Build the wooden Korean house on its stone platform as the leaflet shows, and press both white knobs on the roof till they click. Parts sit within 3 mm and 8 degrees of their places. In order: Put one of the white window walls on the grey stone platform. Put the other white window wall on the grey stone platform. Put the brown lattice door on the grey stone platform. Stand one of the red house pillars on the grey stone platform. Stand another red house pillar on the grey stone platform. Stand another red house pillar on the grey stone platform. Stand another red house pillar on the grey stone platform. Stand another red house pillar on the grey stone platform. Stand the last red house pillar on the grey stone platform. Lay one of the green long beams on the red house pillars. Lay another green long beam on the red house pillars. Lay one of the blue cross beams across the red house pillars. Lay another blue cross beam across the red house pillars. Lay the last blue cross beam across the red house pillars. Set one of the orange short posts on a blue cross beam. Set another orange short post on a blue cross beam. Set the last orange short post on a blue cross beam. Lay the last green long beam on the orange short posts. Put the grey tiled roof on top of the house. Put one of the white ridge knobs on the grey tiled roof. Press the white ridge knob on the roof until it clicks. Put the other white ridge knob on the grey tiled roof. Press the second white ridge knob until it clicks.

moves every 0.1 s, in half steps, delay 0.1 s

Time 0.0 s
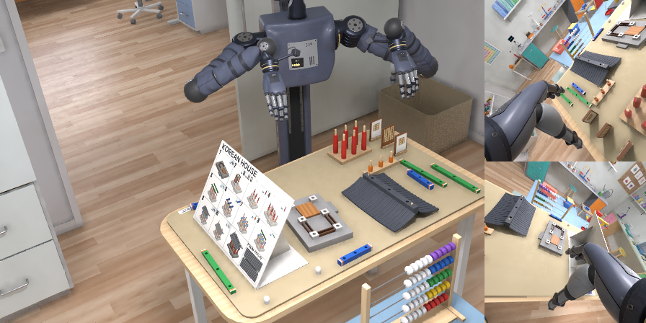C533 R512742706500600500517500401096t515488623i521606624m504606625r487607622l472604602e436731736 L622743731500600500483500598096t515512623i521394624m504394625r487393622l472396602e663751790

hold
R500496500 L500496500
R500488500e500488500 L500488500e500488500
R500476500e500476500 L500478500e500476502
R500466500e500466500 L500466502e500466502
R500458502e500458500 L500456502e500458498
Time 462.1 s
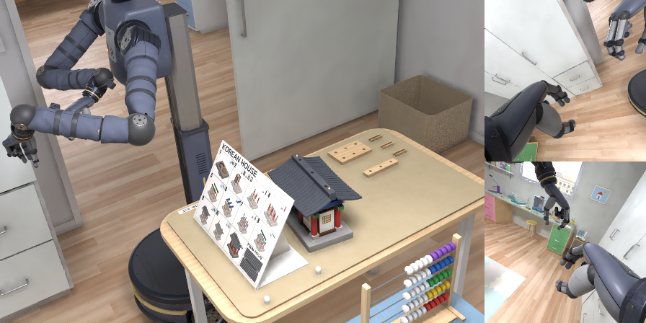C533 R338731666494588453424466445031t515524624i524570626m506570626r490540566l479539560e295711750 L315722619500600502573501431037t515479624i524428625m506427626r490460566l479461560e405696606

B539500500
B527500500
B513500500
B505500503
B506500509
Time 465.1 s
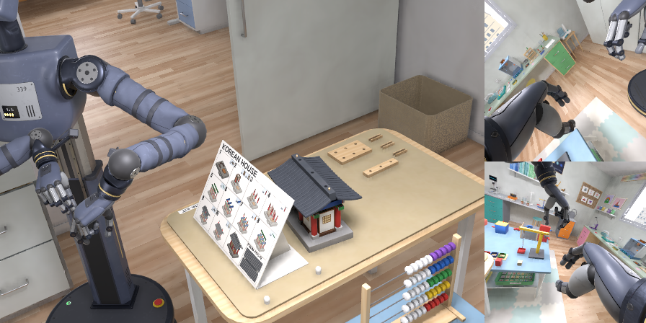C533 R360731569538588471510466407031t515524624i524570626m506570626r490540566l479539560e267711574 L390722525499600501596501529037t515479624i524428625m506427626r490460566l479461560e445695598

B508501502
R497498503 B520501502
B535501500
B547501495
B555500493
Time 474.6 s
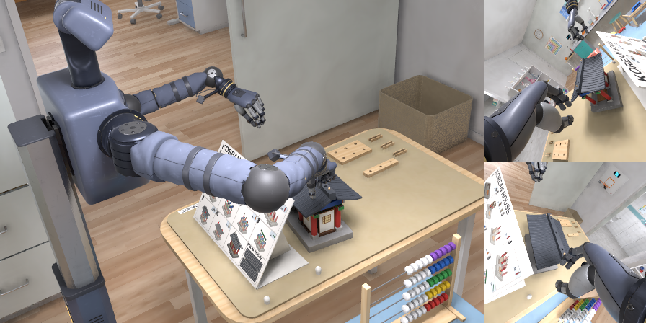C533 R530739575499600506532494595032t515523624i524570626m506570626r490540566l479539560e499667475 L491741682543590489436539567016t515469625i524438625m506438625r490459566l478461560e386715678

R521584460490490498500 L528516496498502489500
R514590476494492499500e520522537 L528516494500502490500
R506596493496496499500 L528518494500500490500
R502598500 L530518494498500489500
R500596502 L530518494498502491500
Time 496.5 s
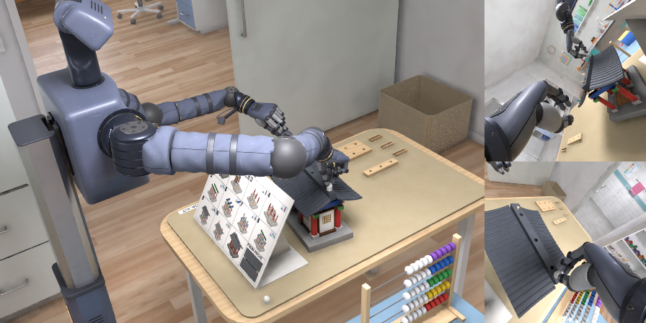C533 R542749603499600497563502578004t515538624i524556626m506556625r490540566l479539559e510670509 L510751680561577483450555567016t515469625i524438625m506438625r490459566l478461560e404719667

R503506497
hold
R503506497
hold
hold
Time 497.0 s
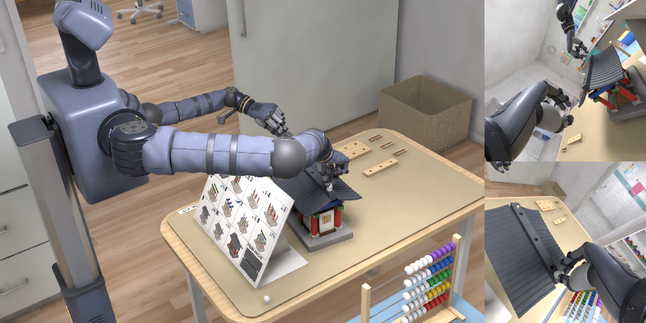C533 R542750603499600498563502578004t515537624i524557626m506557625r490540566l479539559e510671509 L510751680562577483450555567016t515469625i524438625m506438625r490459566l478461560e404719667

R501506496
hold
R501506496
R501506496
R501508496
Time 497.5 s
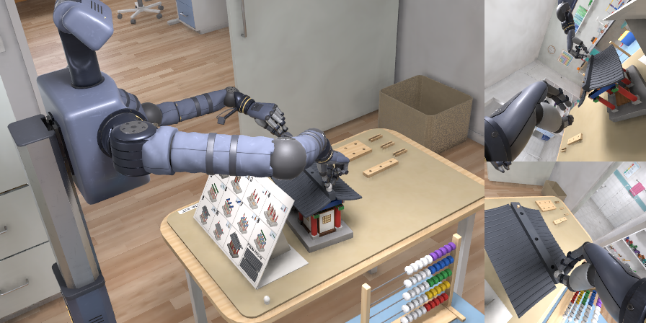C533 R542750602499600498563502578004t515537624i524557626m506557625r490540566l479539559e510671508 L510751680562577483450555567016t515469625i524438625m506438625r490459566l478461560e404719667

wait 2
Ri499499499
R502508498
R502510498
Ri500499500m500499501
hold
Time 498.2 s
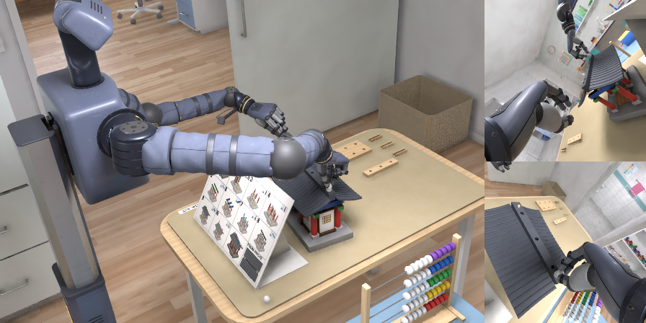C533 R542750603500600498563502578005t515537624i523556625m506557625r490540566l479539559e510671509 L510751680562577483450555567016t515469625i524438625m506438625r490459566l478461560e404719667

Rt501500500
hold
Rm500499499
hold
R501510496t500501500
R501512496
hold
R503514497
Rt501502499
hold
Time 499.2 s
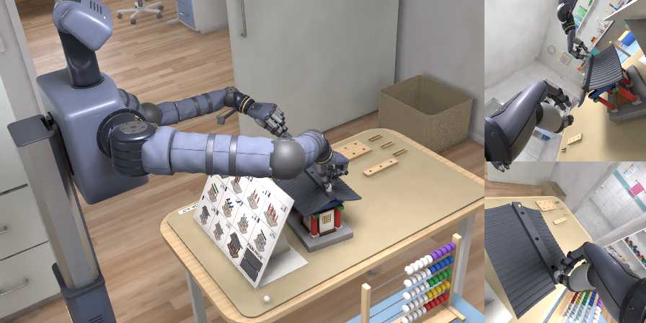C533 R542750603500600498563502578005t515536625i524556625m506557625r490540566l479539559e510671509 L510751680562577483450555567016t515469625i524438625m506438625r490459566l478461560e404719667

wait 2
R501508496t501498500i501505500m499504499
R501504496t501491500i501512500m499511499
R502504498t501489500i501514500m499513499
Rt500491500i500509500m500508500
R500506500t499497500i499501500m501502501
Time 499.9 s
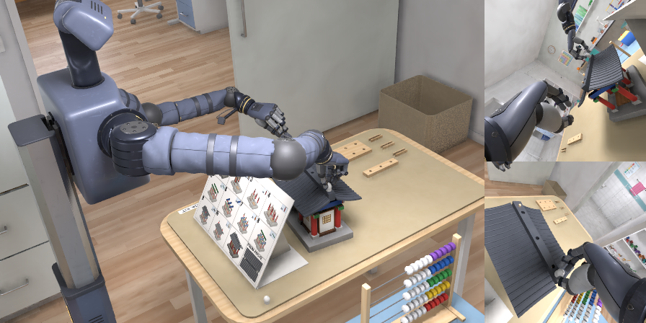C533 R542751602499600497563502578021t516529624i524566625m505566624r490540566l479539559e510671508 L510751680561577483450555567016t515469625i524438625m506438625r490459566l478461560e404719667

R500512498
R500514498
R502514498m500499500
R504512499
R504508499
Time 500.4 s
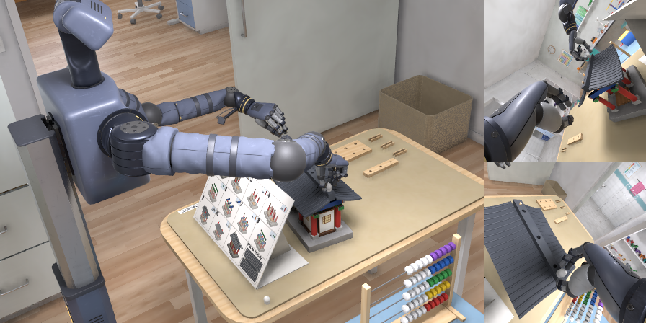C533 R542753602499600497563502578026t515526624i524567625m506568625r490540566l479539559e510673509 L510751680562577483450555567016t515469625i524438625m506438625r490459566l478461560e404719667

hold
hold
R501504496
R501506496t500503500i500497500m500496500
Rt500504500i500496500m500495500
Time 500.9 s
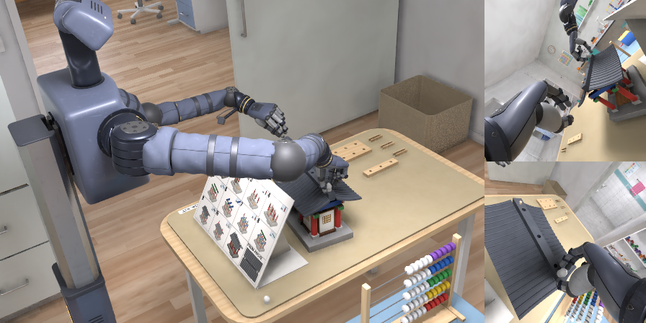C533 R542754602499600497563502578026t515526624i524567625m506567625r490540566l479539559e510673509 L510751680561577483450555567016t515469625i524438625m506438625r490459566l478461560e404719667

Rt500504500i500496500m500495500
Rt500504500i500496500m500495500
Rt500504500i500496500m500496500
Ri500496500
Rt500499500i500500499m500499500
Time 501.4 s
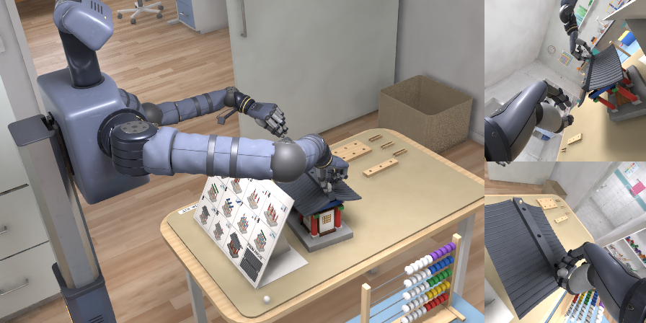C533 R542754602499600497563502578013t515532624i524561625m506560625r490540566l479539559e510673509 L510751680561577483450555567016t515469625i524438625m506438625r490459566l478461560e404719667

Rt500504499i500499499m500498499r500500499l500500499
Rt500506498i499498499m500497498r500500497l501500497
hold
R502500498i499497500m500497499r500500497
Rr500500497l501501498
R502498498i500497499l500500498
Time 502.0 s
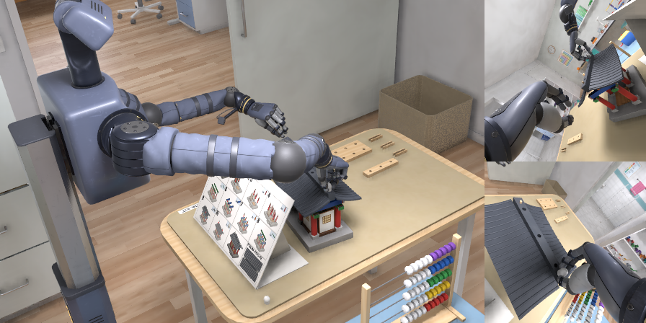C533 R542754602499600497563502578011t515533624i523561625m506559625r490540562l479539556e510673509 L510751680561577483450555567016t515469625i524438625m506438625r490459566l478461560e404719667

Rt501505499i500497499r500500497l500500498
Ri500497499m500497499l500500498
hold
Rt500506499r500501498l500501499
hold
R503504497
R503506497t500504499l500501499
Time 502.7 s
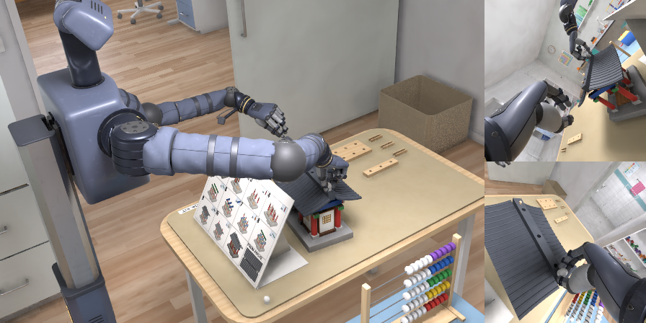C533 R542754602499600497563502578011t515533624i524560625m507559625r490541558l478540553e510673509 L510751680561577483450555567016t515469625i524438625m506438625r490459566l478461560e404719667

Rt500501500i500499500m500499500l501500500
R502504498t500499500i500501500m500501500r500500501l500499500
Rt500498500i500502500m500502500l500499501
Rt500497500i500504500m500504500
Rt500496500i500505500m500505500
Rt500493500i500507500m500509500r500500502l500500502
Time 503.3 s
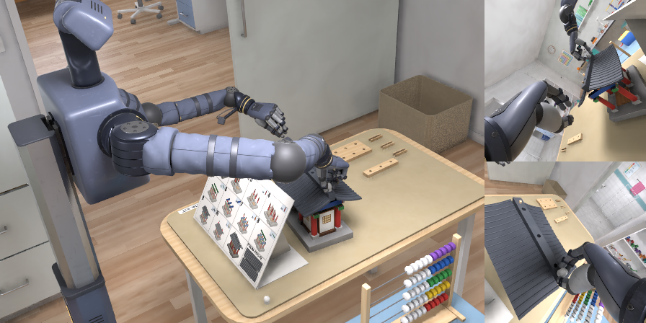C533 R542754602499600497563502578015t515531624i524562625m507561625r490541559l478540553e510673509 L510751680562577483450555567016t515469625i524438625m506438625r490459566l478461560e404719667

Rr500499504l501499504
Ri500504500r500499504
Rr500500504l501500504
Rt500499500r500500502l500500502
Rr500500502l500500502
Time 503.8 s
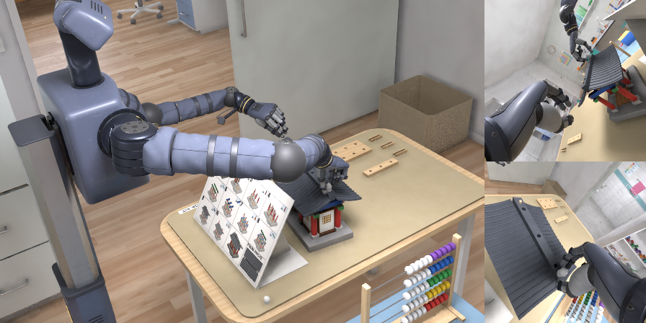C533 R542754602499600497563502578030t515524624i524570625m507570625r490540563l479539557e510673509 L510751680561577483450555567016t515469625i524438625m506438625r490459566l478461560e404719667

Rr500500502
hold
hold
R500480498t500499500m500501500
R501458496
R501448476502498500500e503462495
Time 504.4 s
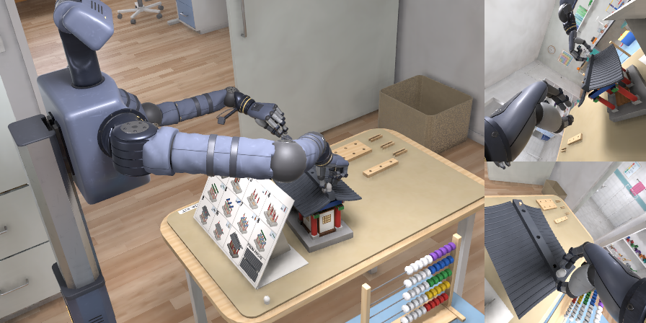C533 R542751602499600498563502578031t515524624i524570625m507570625r490540566l479539559e510673509 L510751680561577483450555567016t515469625i524438625m506438625r490459566l478461560e404719667

R499454449502496500500
R498466426502496498500
R495484411502496500500
R490500408502496500500
R483514410
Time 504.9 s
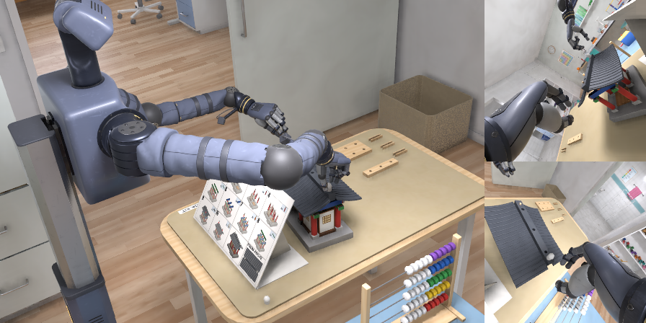C533 R541741586501600500560500580032t515523624i524570625m507571625r490540566l479539559e507666493 L510751680562577483450555567016t515469625i524438625m506438625r490459566l478461560e404719667

R477530419
R475544427
R470552434
R465556439
R459560446500502502500
